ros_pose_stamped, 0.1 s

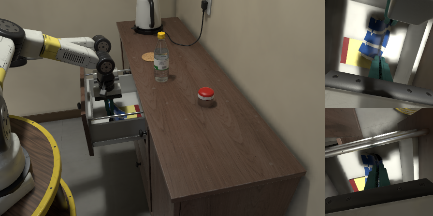R 650 24 108, 5 5 -100, -71 70 0, 5. L 730 97 113, -8 -11 -99, -71 71 -2, 3. Camera -87 -698 884, 68 42 -60, 52 -85 0
right_pose: {position: {x: 0.6500, y: 0.0240, z: 0.1078}, orientation: {x: -0.385, y: 0.922, z: 0.012, w: 0.031}}
right_gripper: {position: 0.0052}
left_pose: {position: {x: 0.7305, y: 0.0974, z: 0.1129}, orientation: {x: 0.381, y: -0.922, z: 0.033, w: 0.059}}
left_gripper: {position: 0.0032}

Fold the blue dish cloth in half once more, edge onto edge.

right_pose: {position: {x: 0.6642, y: 0.0070, z: 0.1480}, orientation: {x: -0.389, y: 0.919, z: -0.035, w: 0.049}}
right_gripper: {position: 0.0000}
left_pose: {position: {x: 0.7430, y: 0.0826, z: 0.1530}, orientation: {x: 0.383, y: -0.919, z: 0.079, w: 0.042}}
left_gripper: {position: 0.0000}
